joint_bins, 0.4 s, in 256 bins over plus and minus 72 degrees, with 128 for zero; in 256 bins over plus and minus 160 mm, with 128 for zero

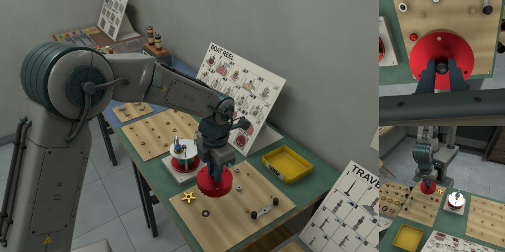R joints -44 27 -16 103 10 52 11, 484 257 133, -1 0 -100, 21 -98 0, 19. Torso joints 481. Camera 266 -257 731, 23 76 -61, 94 -33 -5

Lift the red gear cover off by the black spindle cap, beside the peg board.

139 129 128 138 131 117 113 0 128
